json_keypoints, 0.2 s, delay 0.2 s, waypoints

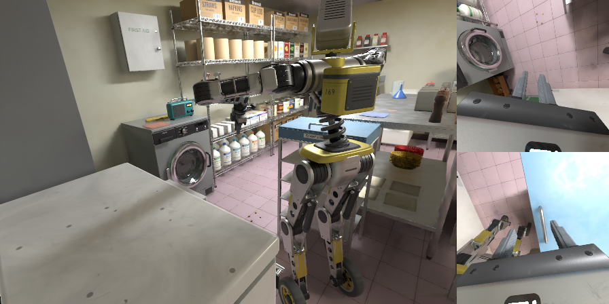R 345 -181 1019, 12 7 -99, 49 -87 0, 69. L 418 271 938, 42 -1 -91, -91 3 -42, 22. Base. Camera -746 714 1266, 89 -29 -34, -33 -94 -6
{"right": {"points": [330.4, -190.0, 1138.2, 323.2, -142.1, 1019.7, 366.9, -220.1, 1019.3]}, "left": {"points": [367.1, 272.1, 1047.1, 398.9, 271.3, 929.5, 436.7, 270.0, 947.1]}, "base": [0.0, 0.0, 0.000]}

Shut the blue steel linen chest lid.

{"right": {"points": [342.7, -136.9, 1178.9, 328.7, -87.5, 1059.8, 376.0, -173.8, 1059.1]}, "left": {"points": [367.2, 272.0, 1047.5, 398.9, 271.4, 929.9, 436.7, 270.0, 947.5]}, "base": [0.2, 0.1, 0.000]}
